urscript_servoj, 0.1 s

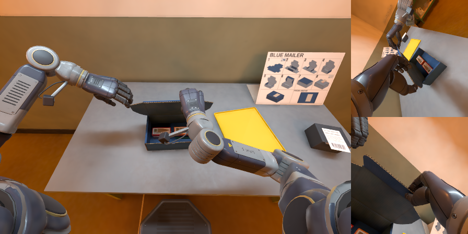R joints 34 45 -93 126 -28 -81 60, 481 -32 268, 70 4 -71, 69 17 70, 0, tips 15 40 123, 17 52 124, 3 50 125, -13 48 123, -27 48 109. L joints 62 76 -71 85 119 -86 -82, 473 216 257, 22 -22 -95, 21 96 -18, 51, tips 15 -14 124, 21 -80 125, 4 -81 125, -12 -81 122, -28 -83 109. Torso joints 602. Base. Head 0 53. Camera 108 1 655, 60 0 -80, 0 -100 0
servoj([0.6005, 0.7812, -1.6226, 2.1955, -0.4802, -1.4144, 1.0482]) # right
rq_move(255) # right
set_thumb([0.015, 0.040, 0.123]) # right
set_index([0.017, 0.052, 0.124]) # right
set_middle([0.003, 0.050, 0.125]) # right
set_ring([-0.013, 0.048, 0.123]) # right
set_little([-0.027, 0.048, 0.109]) # right
servoj([1.0852, 1.3286, -1.2349, 1.4889, 2.0688, -1.4938, -1.4367]) # left
rq_move(118) # left
set_thumb([0.015, -0.014, 0.124]) # left
set_index([0.021, -0.080, 0.125]) # left
set_middle([0.004, -0.081, 0.125]) # left
set_ring([-0.012, -0.081, 0.122]) # left
set_little([-0.028, -0.083, 0.109]) # left
set_torso([0.602])
set_base([0.000, 0.000, 0.0000])
set_head([0.0010, 0.9195])

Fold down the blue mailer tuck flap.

servoj([0.6001, 0.7792, -1.6211, 2.1944, -0.4811, -1.4150, 1.0517]) # right
set_thumb([0.016, 0.040, 0.123]) # right
set_index([0.017, 0.051, 0.124]) # right
set_middle([0.003, 0.049, 0.125]) # right
set_ring([-0.013, 0.047, 0.123]) # right
servoj([1.0063, 1.3427, -1.2171, 1.4139, 2.0545, -1.5860, -1.6284]) # left
rq_move(117) # left
set_ring([-0.013, -0.081, 0.122]) # left
set_little([-0.028, -0.083, 0.110]) # left
set_base([0.000, 0.000, 0.0001])
